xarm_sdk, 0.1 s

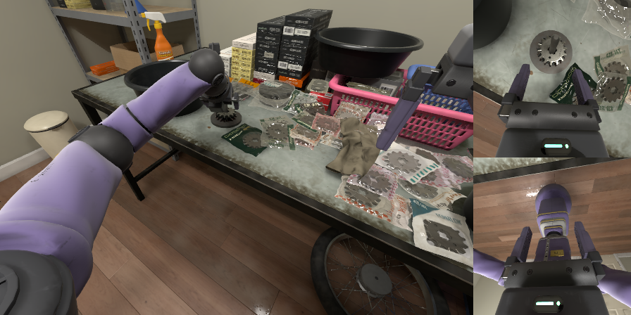R 376 -33 213, 0 0 -100, 0 -100 0, 68. L 544 347 79, 60 30 -74, 44 -90 0, 68. Camera 163 48 329, 61 40 -68, 55 -83 0
right.set_servo_cartesian([375.9, -32.6, 213.1, 179.9, 0.1, -0.1])
right.set_gripper_position(850)
left.set_servo_cartesian([544.4, 346.6, 78.7, -179.7, -42.2, 26.1])
left.set_gripper_position(849)

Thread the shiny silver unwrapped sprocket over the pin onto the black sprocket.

right.set_servo_cartesian([375.9, -32.5, 213.1, 180.0, 0.0, -0.1])
left.set_servo_cartesian([515.1, 332.2, 109.7, -179.6, -41.9, 26.1])
